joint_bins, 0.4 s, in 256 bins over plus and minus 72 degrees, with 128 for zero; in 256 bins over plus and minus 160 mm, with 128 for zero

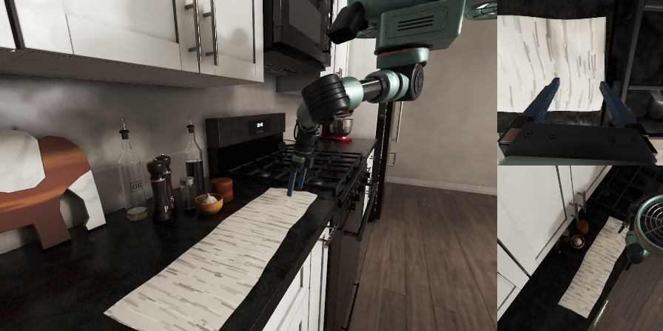R joints -71 85 115 138 122 73 -70, 350 3 944, 18 -2 -98, -5 -100 1, 80. Torso joints 677. Camera 46 788 1246, 53 -81 -24, -84 -54 -3

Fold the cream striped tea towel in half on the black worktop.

137 126 123 130 138 136 107 140 130
